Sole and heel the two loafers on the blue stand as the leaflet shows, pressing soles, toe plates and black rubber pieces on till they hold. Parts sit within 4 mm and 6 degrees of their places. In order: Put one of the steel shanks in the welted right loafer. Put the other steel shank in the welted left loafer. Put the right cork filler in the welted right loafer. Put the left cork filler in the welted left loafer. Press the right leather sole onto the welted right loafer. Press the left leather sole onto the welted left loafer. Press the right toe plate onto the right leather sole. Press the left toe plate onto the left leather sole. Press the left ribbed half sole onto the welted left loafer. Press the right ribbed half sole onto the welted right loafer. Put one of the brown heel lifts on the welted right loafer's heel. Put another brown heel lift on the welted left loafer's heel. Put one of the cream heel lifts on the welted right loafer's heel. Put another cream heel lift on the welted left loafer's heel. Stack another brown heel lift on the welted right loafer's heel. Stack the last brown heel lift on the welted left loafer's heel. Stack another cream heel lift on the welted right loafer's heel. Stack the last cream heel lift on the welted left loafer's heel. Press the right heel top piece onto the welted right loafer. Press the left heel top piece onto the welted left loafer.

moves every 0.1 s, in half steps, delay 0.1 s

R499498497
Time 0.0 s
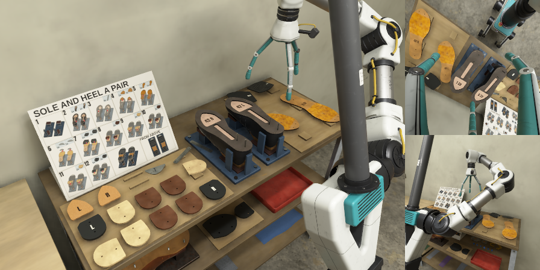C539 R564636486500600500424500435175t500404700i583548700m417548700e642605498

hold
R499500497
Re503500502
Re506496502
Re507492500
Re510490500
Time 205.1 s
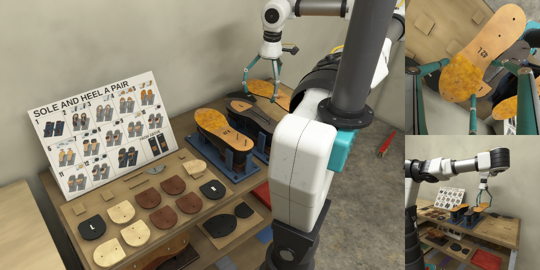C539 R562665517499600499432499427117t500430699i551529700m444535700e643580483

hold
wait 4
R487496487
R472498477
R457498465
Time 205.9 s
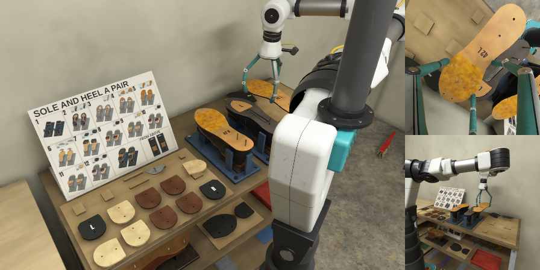C539 R560665516499600499432499427117t500430699i551529700m444535700e643581484

R450498458499500498500
R447498458
R446500456
R447500458
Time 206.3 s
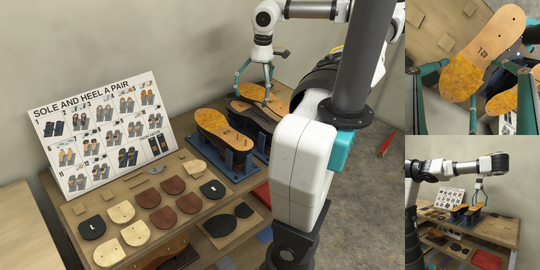C539 R551665509500600499432499427117t500430699i551529700m444535700e637585489

R452502461498502501500
R467506470
R481510482
R491510489
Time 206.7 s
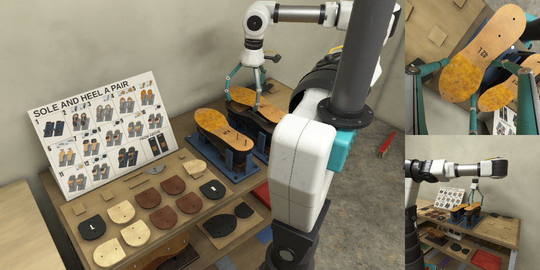C539 R544667504500600498431498428117t500430699i551529700m444535700e632589492

hold
hold
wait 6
R500498497500498497500
hold
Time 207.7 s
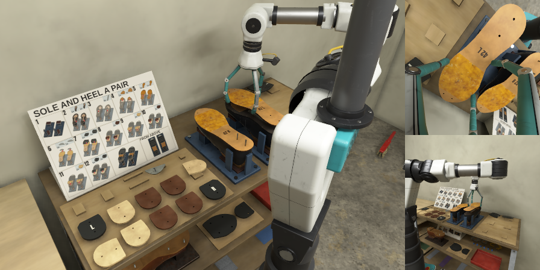C539 R544668504499600498431498428117t500430699i551529700m444535700e632589493

R499500498
Rt499518501i501495500m510483500
R500500497
R500500497
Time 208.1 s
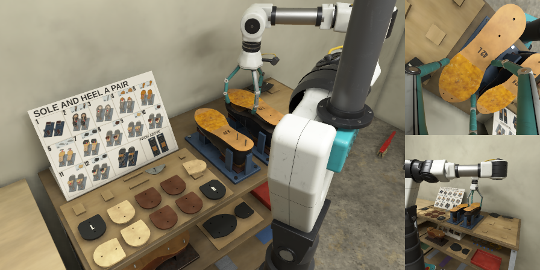C539 R544668504501600498432499427117t500430699i551529700m444535700e631590493

R500502497
hold
R500502497
hold
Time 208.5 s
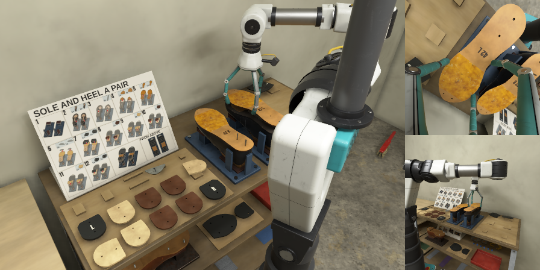C539 R544669504501600498432499427117t500430699i551529700m444535700e631590493

hold
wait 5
R499498496
R499500496
R500502497
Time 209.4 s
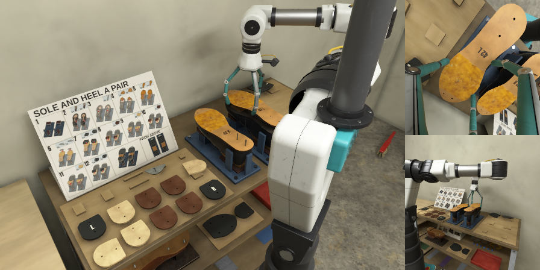C539 R544669504501600498432499427117t500430699i551529700m444535700e631590493

hold
hold
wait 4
R499500496
R499504496
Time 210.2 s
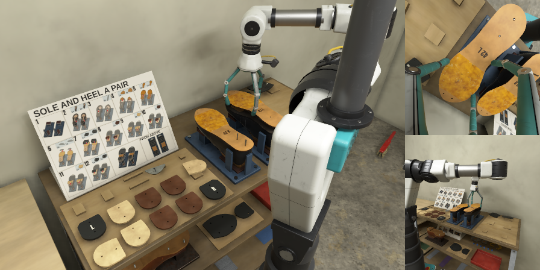C539 R544670504501600498432499427117t500430699i551529700m444535700e631590493

R499508496
R500508497
R500510497
R500510497
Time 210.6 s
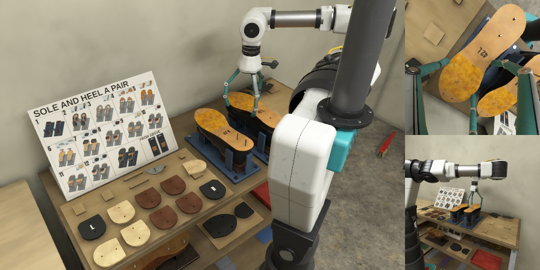C539 R544671504501600498432499427117t500430699i551529700m444535700e631590493

R500510497
R500510497
R502510496
R502510496
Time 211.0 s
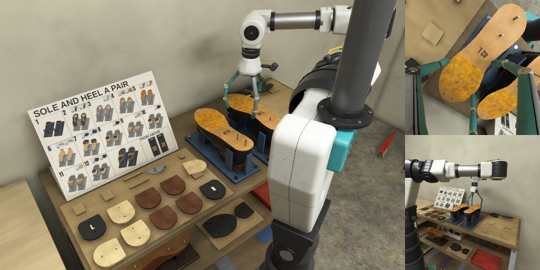C539 R544674504501600498432499427117t500430699i551529700m444535700e631591494

R500510497
R500510497
R500508497
R500506497
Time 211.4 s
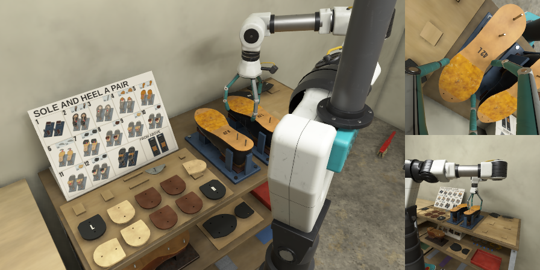C539 R544676504501600498432499427117t500430699i551529700m444535700e631591494

R500506497
R500506497
R500506497
hold
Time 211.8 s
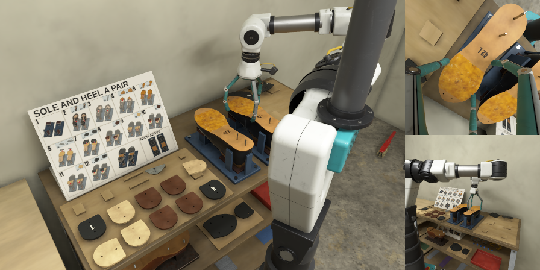C539 R544677504500600498432499427117t500430699i552529700m444535700e631591494

Rt499517501i501496500m509483500
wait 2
R500502497t499508501i500498500m504492501
Rt500500501i500499500m500500501
R500500497t500499500i501500500m499500500
R500496497t500499500i502501500m499500500
R500490497t500499500i503501500m498500500
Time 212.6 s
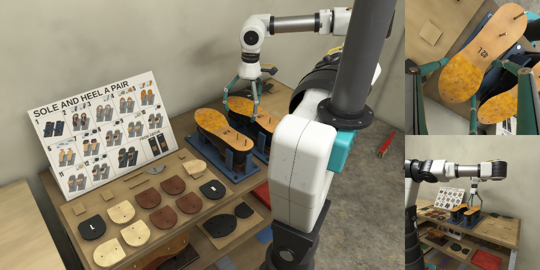C539 R544677504501600498432499427120t500428699i552530700m443536700e631591494

R500484497t500498500i504501500m497501500
R500476497t500493500i512507500m491503500
R502470496t500491500i515509499m489504499
R500476497t500495500i511507499m492503499
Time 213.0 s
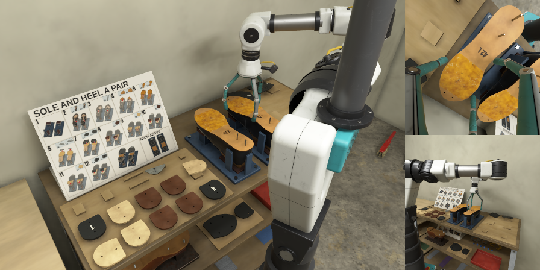C539 R544675504501600498432499427135t500422699i561534700m436538700e631591494

R500484497t500500501m497501500
hold
Rt500501500
hold
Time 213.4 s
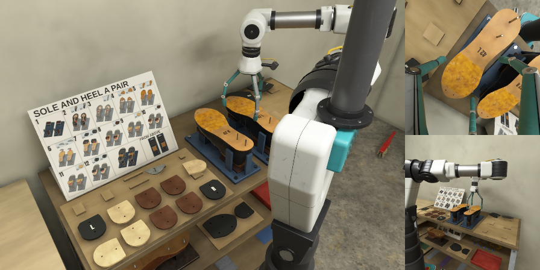C539 R544672504501600498432499427146t500420699i568539699m431540700e631590493

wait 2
R494478502501502502500t500503500i497498500m501499499
R486460511501506502500t500509500i492496500m506496499
R466454531504514502500t500513500i489494500m510494500
R451464551504520502500t500513500i489494500m511493500
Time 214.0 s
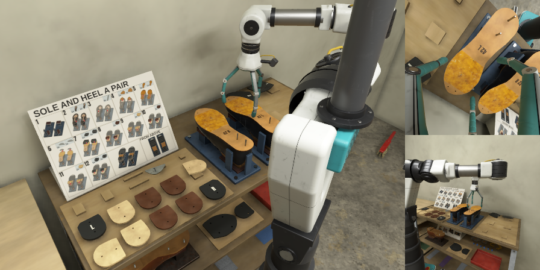C539 R542667506500600499429499429129t500430699i561535699m437536699e630591494

R438478566505526503500t500513500i489494500m511493500
R433488570505528503500t500513500i489494500m511494500
R433498570507530502500t500513500i489494500m511494500
R433504570508530504500t500512500i489494500m511494500e434534526
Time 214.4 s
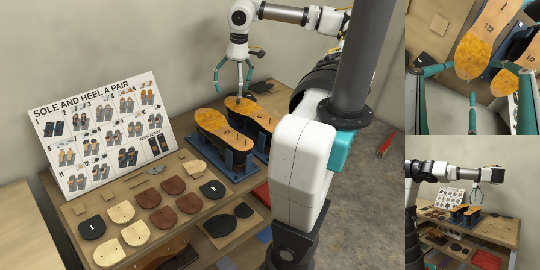C539 R530665519498600501419499442096t500447699i547527699m452528699e619599500

R436520568507528505500t500512500i489494500m511494500
R441536561507526505500t500512500i490494500m511494500
R456560544505520503500t500512500i490494500m510494500
R473580527504512502500t500512500i490494500m510494500
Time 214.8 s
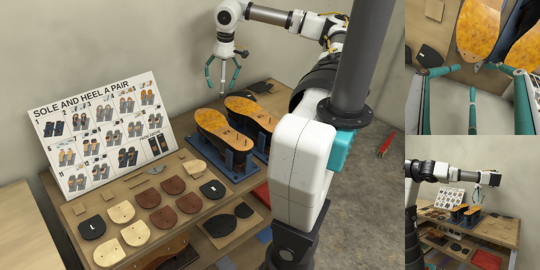C539 R520671530496600504411499455064t500463699i533520699m465520699e608605503

R489594511t500512500i490494500m510494500
R497596502t500512500i490494500m510494500
R500592497t500505500i491494500m510494500
R500582497t500504500i496498500m504498500
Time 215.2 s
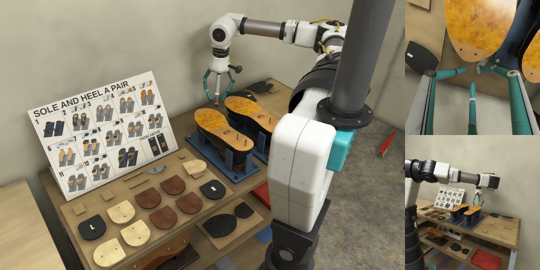C539 R518686532496600505410499457038t500477699i522513699m476514699e607608503

R500566497t500502500i497498500m504498500
R500550497t500504499i497498499m503498499
R502530496t500508498i490494497m510494497
R502514496t500501500i499500500m500499500
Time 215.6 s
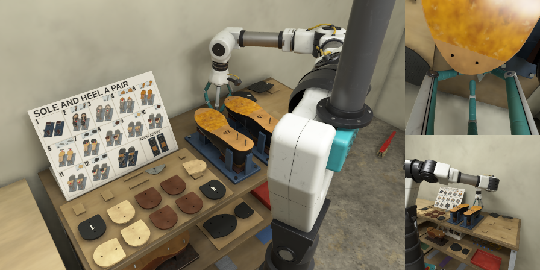C539 R518698532496600505410499457023t500482698i515509698m484509698e606612503

Rt500503499i496498499m504497499
Rt500495501i505503502m496502502
hold
hold
